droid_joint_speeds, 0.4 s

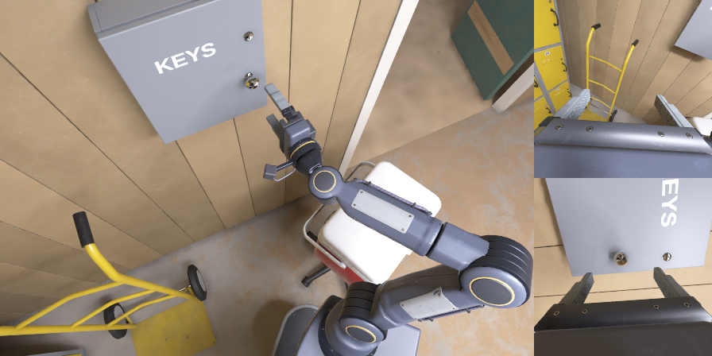R joints 4 -20 -11 113 51 -28 17, 416 -512 1348, 77 -64 0, 0 0 100, 102. L joints 13 -61 -15 127 28 67 126, 216 255 1258, 82 -44 -35, -40 -90 18, 110. Torso joints 540. Camera 242 -100 1970, 18 -36 -92, -93 -36 -4

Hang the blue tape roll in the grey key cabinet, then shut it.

[-0.10, 0.46, -0.32, -0.40, -0.42, 0.13, 0.47, 0.47, 0.00, 0.00, 0.00, 0.00, 0.00, 0.00, 0.00, 0.00, 0.000]
